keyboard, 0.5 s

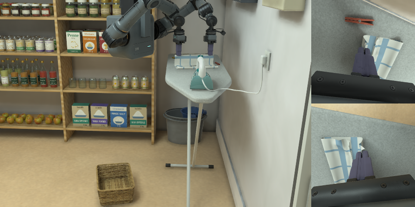R 152 427 2288, 0 100 -3, -29 3 96, 2. L 360 428 2313, 0 100 -3, 12 -3 -99, 2. Base. Camera 1383, 0 32 95, 100 -1 0

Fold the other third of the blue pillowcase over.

R> d6 f11 s63 i9 j1 x2 L> d5 f11 s62 i9 j1 x2
